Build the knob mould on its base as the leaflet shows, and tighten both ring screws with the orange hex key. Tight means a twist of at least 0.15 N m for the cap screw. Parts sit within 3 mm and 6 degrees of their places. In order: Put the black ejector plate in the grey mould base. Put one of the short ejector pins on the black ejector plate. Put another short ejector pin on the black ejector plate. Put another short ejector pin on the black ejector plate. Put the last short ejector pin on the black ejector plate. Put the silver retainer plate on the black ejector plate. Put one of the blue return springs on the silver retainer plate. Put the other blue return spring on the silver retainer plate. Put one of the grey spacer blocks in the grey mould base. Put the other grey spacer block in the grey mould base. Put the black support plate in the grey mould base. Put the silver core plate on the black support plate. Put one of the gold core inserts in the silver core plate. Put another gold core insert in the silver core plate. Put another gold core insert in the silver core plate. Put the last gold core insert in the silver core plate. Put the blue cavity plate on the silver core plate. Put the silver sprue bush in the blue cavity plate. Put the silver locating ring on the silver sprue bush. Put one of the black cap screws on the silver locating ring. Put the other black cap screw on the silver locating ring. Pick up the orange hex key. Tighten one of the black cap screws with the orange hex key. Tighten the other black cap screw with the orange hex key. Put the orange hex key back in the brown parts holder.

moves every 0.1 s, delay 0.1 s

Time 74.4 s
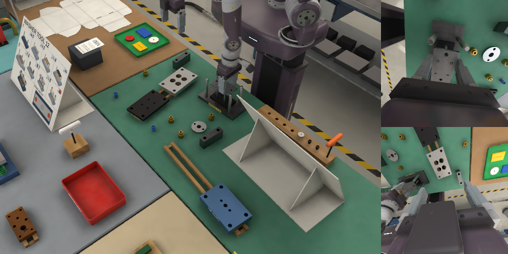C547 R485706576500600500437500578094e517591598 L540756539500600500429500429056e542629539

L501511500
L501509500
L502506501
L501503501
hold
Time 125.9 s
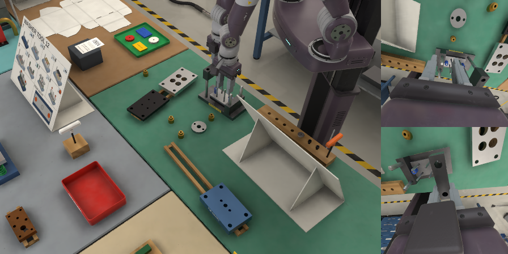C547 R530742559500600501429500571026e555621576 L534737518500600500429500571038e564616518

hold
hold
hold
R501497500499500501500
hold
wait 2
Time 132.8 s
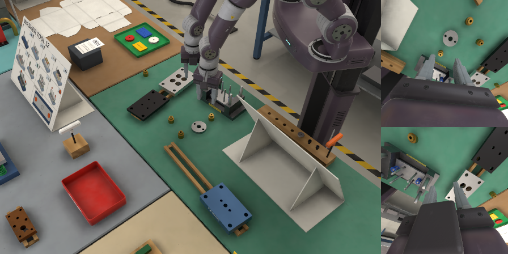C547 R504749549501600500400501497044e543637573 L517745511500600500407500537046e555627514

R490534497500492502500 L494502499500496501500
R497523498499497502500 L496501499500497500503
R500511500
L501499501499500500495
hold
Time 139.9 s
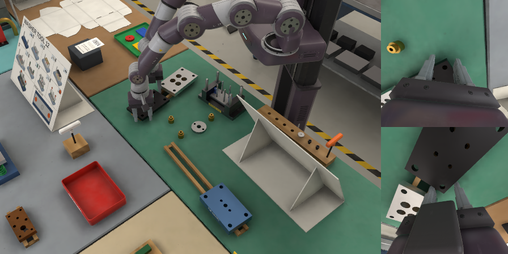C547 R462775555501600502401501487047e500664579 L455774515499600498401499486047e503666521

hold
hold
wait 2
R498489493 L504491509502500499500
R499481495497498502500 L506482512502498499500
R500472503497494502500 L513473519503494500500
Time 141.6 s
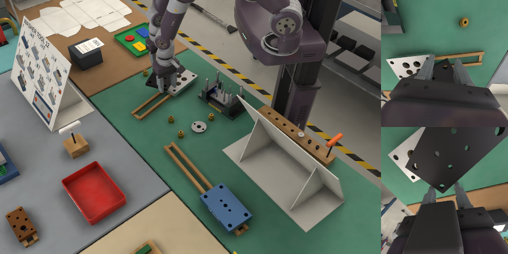C547 R470754580500600502418501443048e502636593 L480755542500600497417499444048e513636538

R508480514497489500500 L523479540503489502500
R509480513497490500500 L522480539503490502500
R509481511497491500500 L519481537504492501500
R508486506497494499500 L513484530504495502500
R506490502497498499500 L506487523504497502506
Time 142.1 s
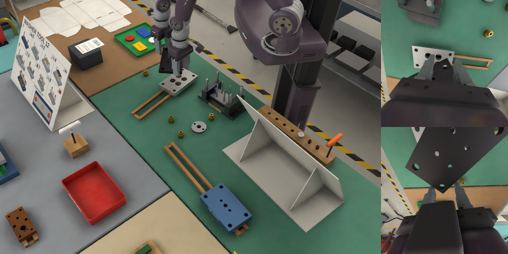C547 R474746592499600502435501424048e505626601 L494747557502600497434498425048e522626549

R504494497 L499491517
R503496494
hold
hold
hold
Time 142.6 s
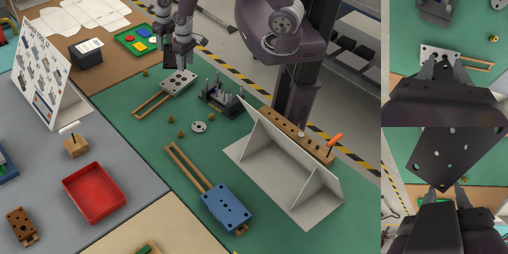C547 R474744595499600502438501421047e506624603 L497745561503600497439499421048e524625551

R503496492
hold
hold
B499499503
B496498510
B493496521
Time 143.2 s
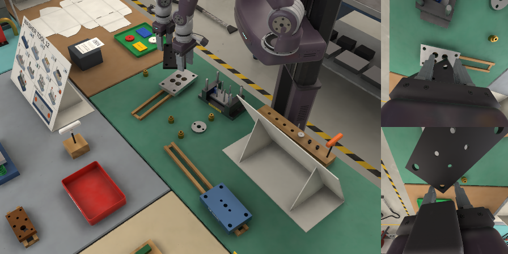C547 R475744595499600502439501421047e506624603 L497745561503600497439500421048e524625551

B489494533
B484491544
B481489553
B479488561
R504496493498503499500 B476486568
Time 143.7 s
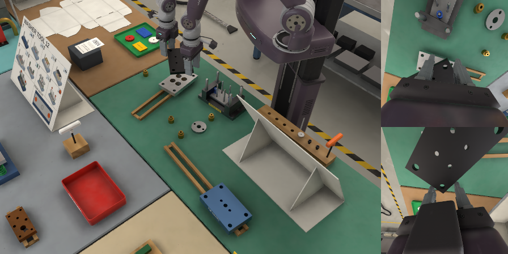C547 R479744584499600502450501413047e509624597 L506745554503600498450500413048e534624548

B474484574
B474484577
B473484578
R504497494 B473484578
B474484576
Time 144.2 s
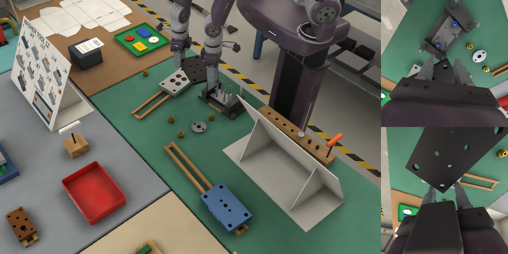C547 R495744564498600502479502402047e521624583 L529745543504600499479500402048e560625546

B475484573
B476486568
B479488560
R507496495498503498500 B482489552
L489494503 B485491544
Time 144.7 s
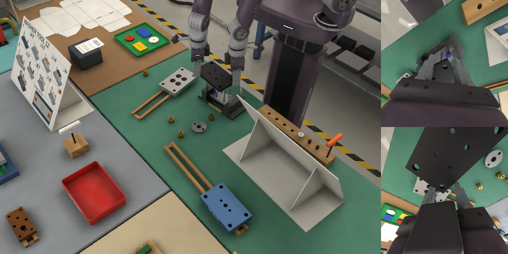C547 R511744551498600501504501400047e531624576 L550745540504600500504499400048e578625549

R506497495 B488494533
B492496521
B497498510
hold
hold
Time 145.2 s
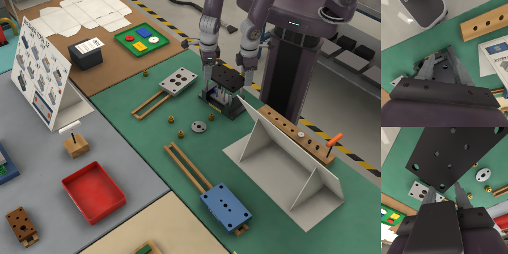C547 R518744547497600501513501401047e534625575 L558745540504600500513499401048e584625551

hold
hold
hold
hold
hold
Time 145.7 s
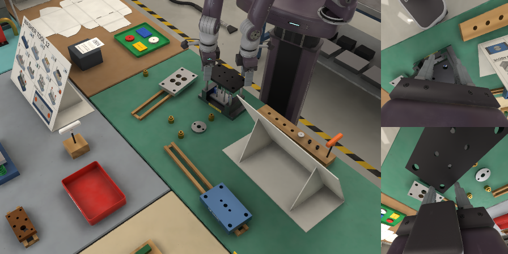C547 R518744547498600501513501401047e534624575 L558745539504600500513499401048e584624551

hold
R505499496499505497500 L486496500500505504500
R503501496499506496500 L484498498500506504500
R503503496 L484500499
R505503496 L487500501500504504500
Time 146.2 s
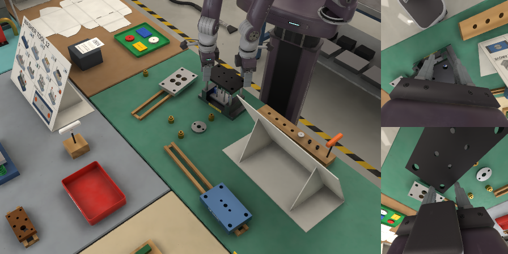C547 R517746547499600501511501401047e533626574 L556746538505600500511500401048e582626551

R508501496 L489499502
R508498497
R508497497 L489495503
hold
hold
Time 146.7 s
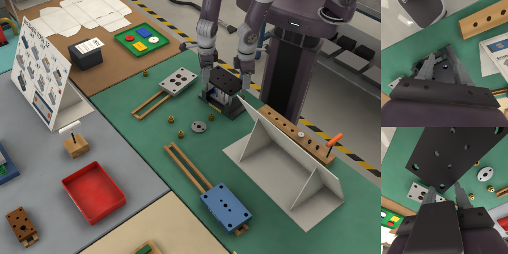C547 R517748547499600501510501401047e533627574 L556748538505600500510499401048e582628550

hold
hold
R508497496498503497500 L489494502
R508499495498502496500 L490494502499503504500
R508500495 L489496502
R507501496 L489498502500503504500
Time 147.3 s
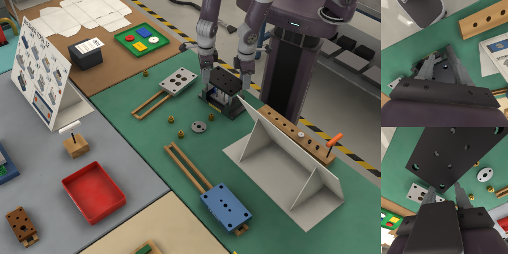C547 R517748547500600500511500401048e532628573 L556748538506600499511499401048e582628551

R507501496 L489498502
R507501496 L489498502
L489497503
hold
hold
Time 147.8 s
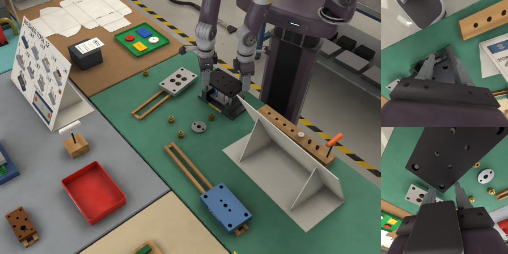C547 R517751546500600500511500401048e531630573 L556750538506600499511499401048e581629550

R507499496 L489497503
R507502496 L489499503
R507502496 L490500502
R507501496 L490500502
R508500496 L490500503
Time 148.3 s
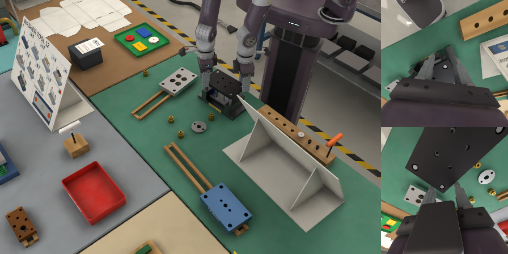C547 R517752546501600500512500401048e531631572 L556751538506600499511499401047e580631550

R507500496 L489499503
hold
hold
hold
R507501496 L488499502
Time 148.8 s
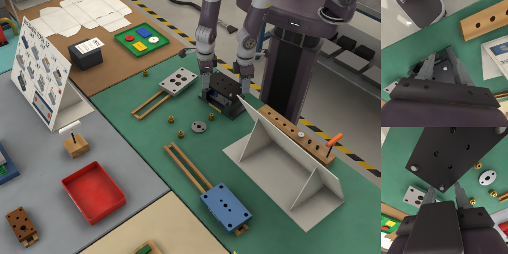C547 R517754546500600500512500401047e531633571 L556753538506600499511499401048e580632550

R507506496 L488504502
R507509496 L489508502
R507510496 L489510502500503505500
R507510496 L489509503
R507508497 L489507503
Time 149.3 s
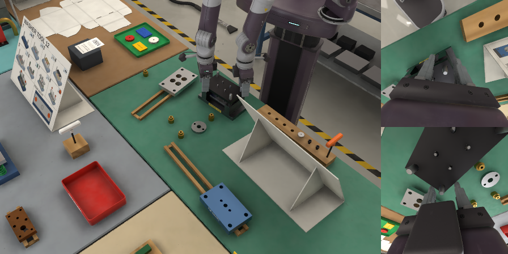C547 R517760546500600500511500401048e530638569 L556759538506600499511499401048e577638549

R507505497 L489505503
R507502497 L489502503
hold
hold
R505500498499503498515 L492498503501503504514
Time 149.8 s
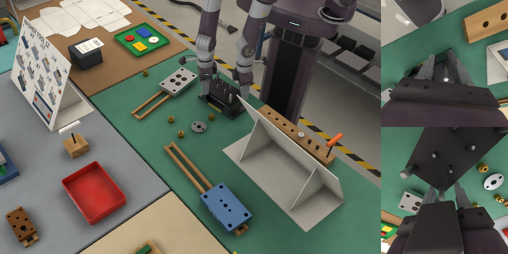C547 R517763546500600500511500401047e529640569 L556762538506600498511498401048e577640549

R502500499499503498512 L495498502501503504512
R500500499 L504500501
R497499501 L505500501
L503499501
hold
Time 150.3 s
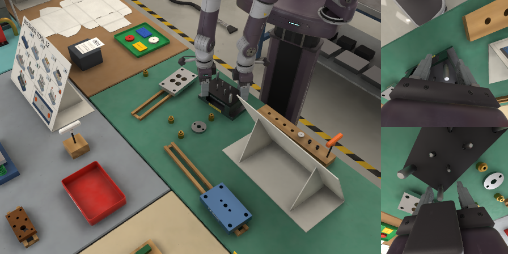C547 R516763546502600500509500400059e528641569 L556762538502600499509499400060e577639548

hold
hold
hold
hold
hold
R494499503 L501487500
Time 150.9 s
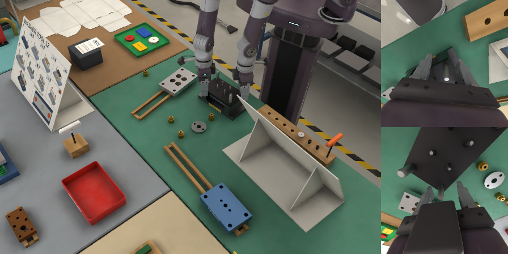C547 R516763546502600500509499400059e528641569 L556762538502600499509499400060e577639548

R487499505500500500497 L501473501
R479498509500501501507 L497460505500500501500
R472497513500501502507 L490453511501501502496
R467498516500501502500 L479462520
R465500517500501502497 L469478529501501500496
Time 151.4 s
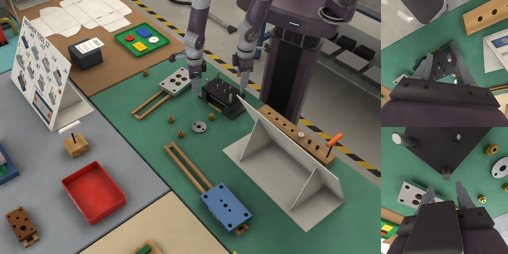C547 R503762551501600499508499400054e520641574 L551743542500600500508500400056e582624554

R464502516500501501500 L461493534
R464502515500501500497 L458502535500501500497
R464500516 L458507535500502500500
R465498517501501501500 L460508536501502501497
R467498515501502501500 L460509538501501501500
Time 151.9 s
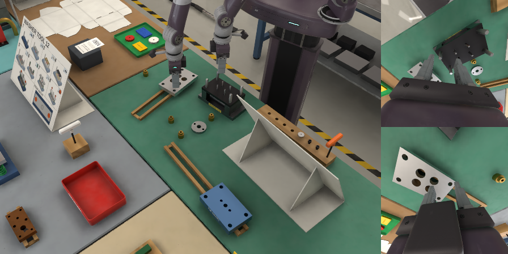C547 R485763558501600499506499400048e511644581 L531743559501600499506499400047e574630564

R468498512500501501496 L461512538500501501500
R471499511500501501500 L467522534
R476500509 L474532528501501501500
R485503505 L484537519
R494506503 L493535511500501502503
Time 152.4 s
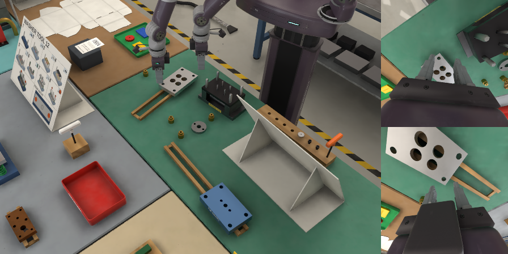C547 R469764564501600500504500400044e503649587 L512755576501600500504500400047e565649575

R499506501 L499526506500500502500
R501504500 L502516503500500501497
L502509502
R502501501 L501505501
L501502500
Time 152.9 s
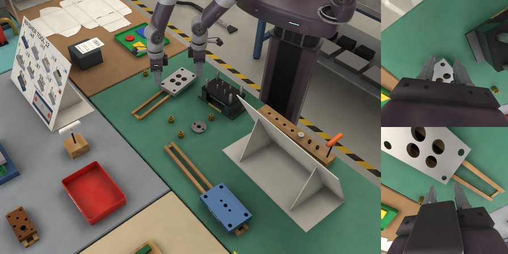C547 R468766565500600500504500400044e501652588 L511766578501600500503500400045e563661577

hold
hold
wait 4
R502498499 L502499499
hold
R502498500 L502499500
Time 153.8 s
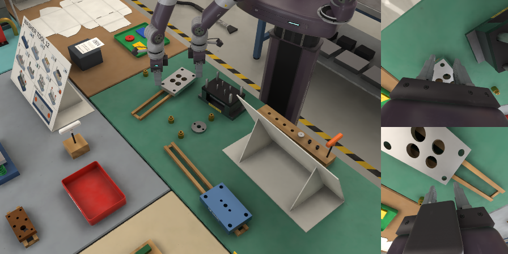C547 R468767565500600500504500400044e501652587 L511767578500600500503500400045e563662577

hold
hold
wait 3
R502505500 L500505500
R503511500500501501500 L498511501501500501500
R502513500 L497513500
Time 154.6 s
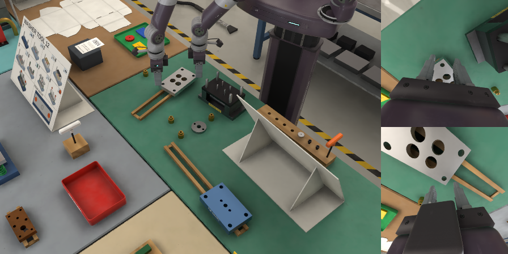C547 R468768565500600500504500400044e501654587 L511768578500600500503500400045e562665577

R501513500 L499512499
R502510500500500500500 L501510500
R502505500 L501507501
R502502500 L501503501
R502501501 L502501500
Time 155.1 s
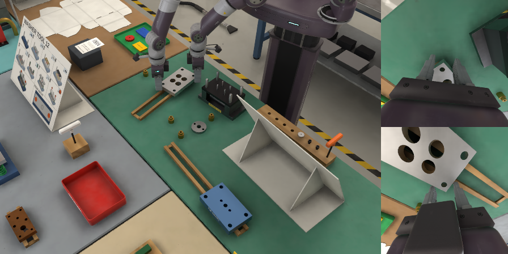C547 R468774565500600500503500400044e501658587 L510774578500600501503501400045e562670577

hold
hold
R504499500 L499499500
R507499501 L497499500
R508499501 L496499499
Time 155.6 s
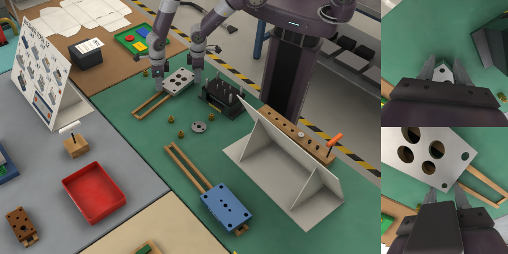C547 R469775565500600500503500400044e501658586 L509775578500600501503501400045e562672576

R507499502 L497499499
R508499503 L496498498
R509499505 L495498497
R509499505 L494498497499499501500
hold
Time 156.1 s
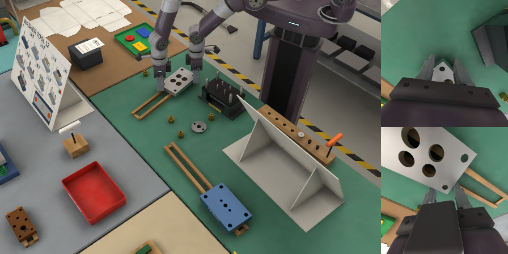C547 R470774564498600499502499400046e502657586 L509775578501600501502501400047e562673576

hold
R509492505 L495489497499498502497
R509481505 L495477496
R510467505501499498500 L495462495499500503500
R513459506502501498500 L497453494499501503500
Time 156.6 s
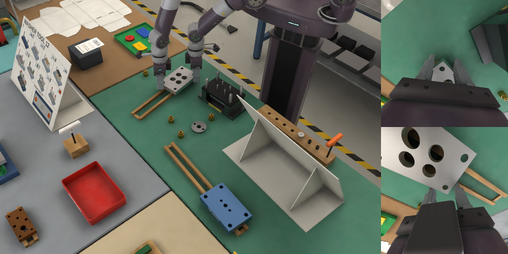C547 R470769564498600498502498400046e503649587 L509770577502600501502501400047e562666576

R517460507502505498500 L500453489500505503500
R520467507502509497500 L503460484500510503500
R521477506502511496500 L505469481500512503507
R522484506502512496500 L506477481499512503500
R522489505502512496500 L506482481499512503500
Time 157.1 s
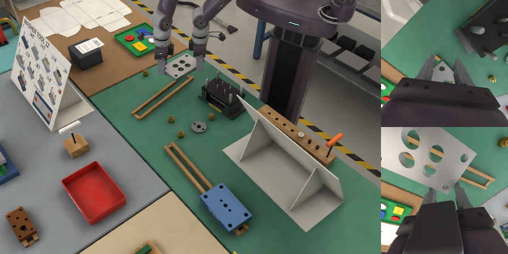C547 R474751565497600498485498401047e509634589 L514752571502600501485502401048e566647572

R523491505502512497500 L506484482499512503500
R524493505502513497500 L505487483500512503500
R524493505502513497500 L504488482500513503500
R525495505501513496500 L503489482500513503500
R526496504501513496500 L503490482499513504500
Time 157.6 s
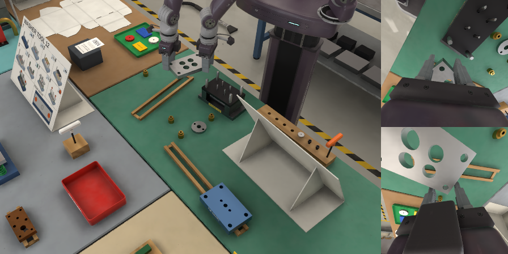C547 R481746566496600500463498407047e512630589 L521748563502600501462502407048e568640568

R526497503501514497500 L503491482499513504500
R526497503501514497500 L504491482500513503500
R526497502501513497500 L503492483500512503500
R526497502501513497500 L503492483500513503500
R526496501500513497500 L502492483500513504500
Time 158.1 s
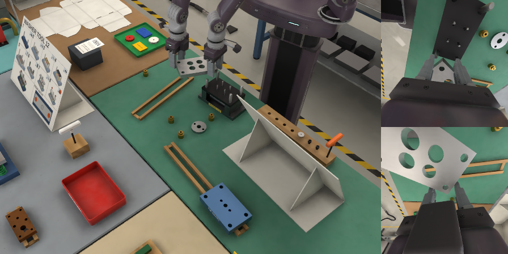C547 R489745566497600500440498420047e517626588 L528746554502600502439503421048e572636562

R526496500500514497500 L502492484500513504500
R527496500500514497500 L502492484500512503500
R527496499500513498500 L501492485499512503500
R527496498500513498500 L500493486500512503500
R527496497500513498500 L500493487500512503500
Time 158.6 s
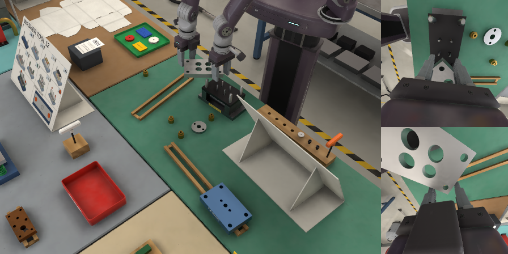C547 R501743567498600501419499441047e523622587 L534744544502600501419502442048e575633555

R527497497499513498500 L500492487500512503500
R527497497499513498500 L500492488500513503500
R528497495499513498500 L499493488500512503500
R528497493499513498500 L500494489501512503500
R528495492499512498506 L499494490501512503500
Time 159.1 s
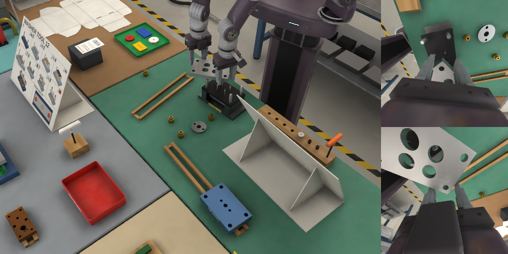C547 R512743567499600502406499466048e529620585 L537743535502600501406502466048e578631550

R527494491499512499500 L499494491500512502500
R527495490499512499500 L499494492500511503500
R527497489498511499500 L500494493501511503500
R526498488498511499500 L500495493501511502500
R525499487498511499500 L499498494501511502500
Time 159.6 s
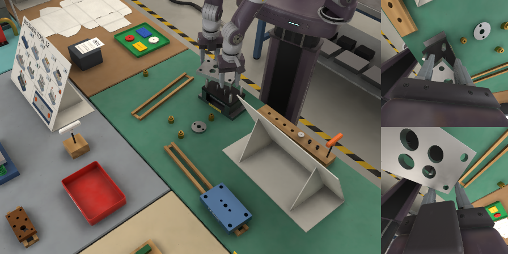C547 R524742565499600503400500492048e537618582 L540742528502600500400502492048e580631547

R523503486498510499500 L499504496502510502500
R520507487497507499500 L499508499502507502500
R514509489497503499500 L498510502502503502500
R509509490497500500500 L497510505502500502500
R505505491 L497506507
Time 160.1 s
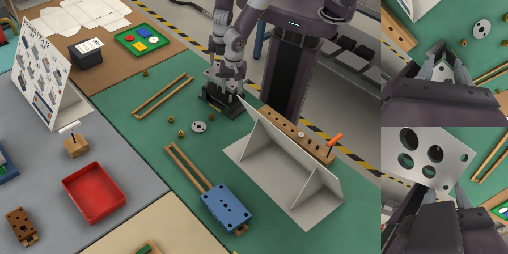C547 R532746563501600504400500510048e540621578 L541746524502600500401502510048e579634544

R503501491 L497502507
R502498490 L497499507
hold
hold
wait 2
R501496489 L496497505502497502500
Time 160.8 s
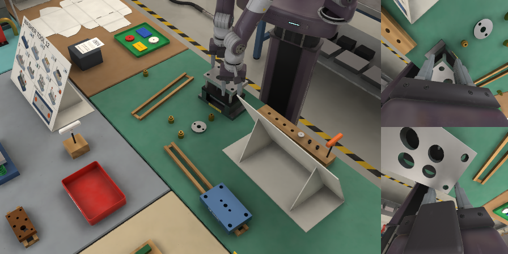C547 R533748563501600504401500511048e540623577 L542748524502600500401502511048e579636543

R499495488497497501500 L495496503
R499495488 L494496502502497502500
R500496489
R501497490
L498498505
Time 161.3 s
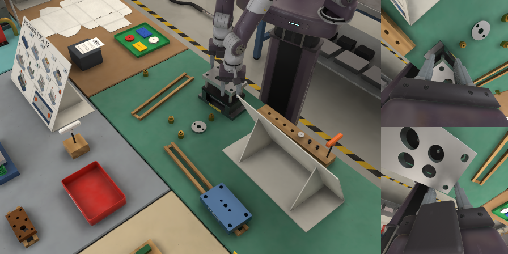C547 R532748562500600504401500511047e540623577 L541748522501600500401501511048e579636543

hold
hold
L497497506
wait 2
R502498493 L498499507
R502499494498498500500 L498500508502498501500
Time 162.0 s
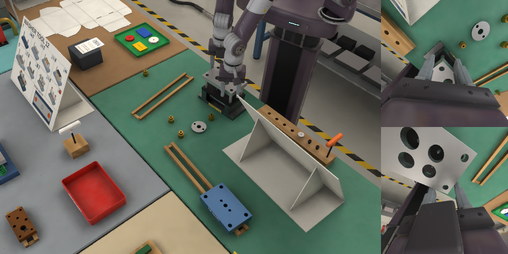C547 R532748562500600504401500511047e540623577 L541748522501600500401501511048e579636542

R502500494 L497501508
R501500493 L497501506
R502501492 L498501506
R502501492 L498501506
R502500493 L498500506
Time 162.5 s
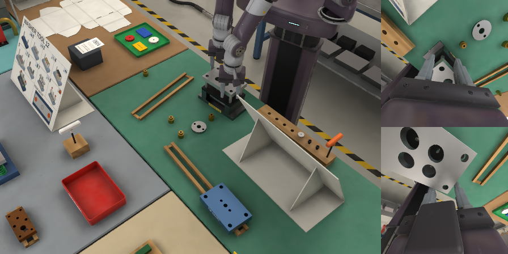C547 R532749562500600504401500511047e540624576 L541750522501600500401501511047e578637542

hold
hold
hold
R502502493 L498502506
R502507493 L498507506
R502510493 L498511506
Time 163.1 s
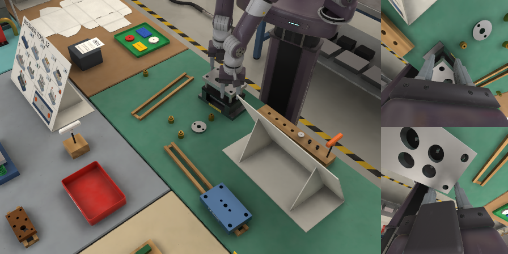C547 R532751562500600504401500511047e539625576 L541751522500600500401500511047e578638542

R501511493 L498512507
R501511492 L498512507
R501509492 L497512507
R502507492 L497509507
R502504493 L498505506
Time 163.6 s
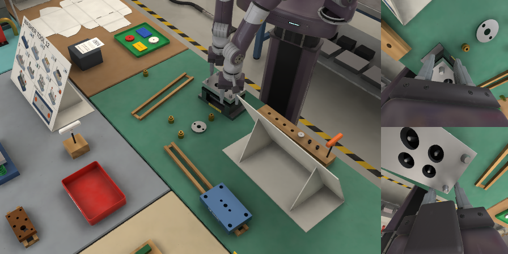C547 R532758562501600504401500511047e538632573 L541758522501600501401501512048e576644541

R502501493
hold
hold
hold
R502498495498497500514 L498500504502497501515
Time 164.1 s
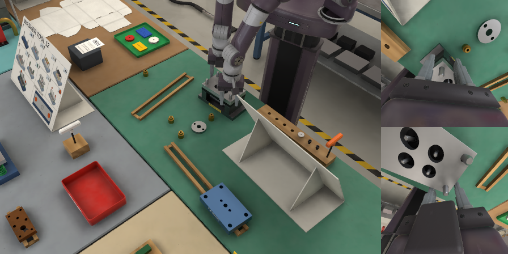C547 R532759562500600504401500511047e538633572 L541760522501600500401501511047e576645541

R501498497498497500513 L498500502502498501513
R501498501 L500500499
R500499504499499500500 L502499497
hold
hold
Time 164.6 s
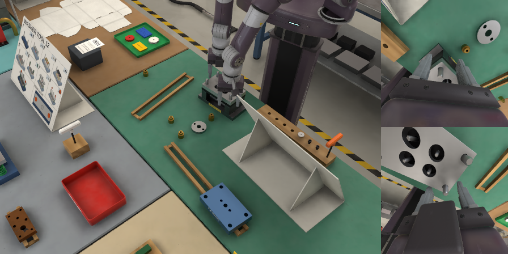C547 R532759562500600502400500509060e537633573 L540760522500600502400500510060e576646540

hold
R501487500 L502487501
R501474496500500500496 L504475500
R499466482499499501500 L513464496499499500500
R497466468498497501493 L524460491498499500500
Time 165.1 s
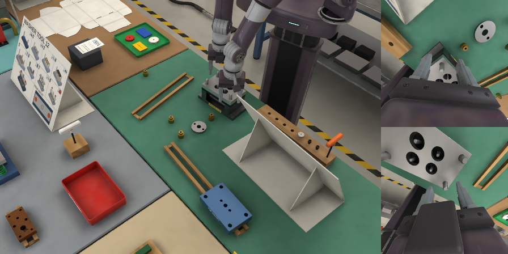C547 R532750559500600501400500508056e540625575 L542751521500600501400500509060e579637541

R493478455499496500500 L536469487498500500500
R490493447500495499495 L544482484
R488504445500494500500 L548490482
R488510446499495500496 L549492482
R490520452499496500500 L550491483
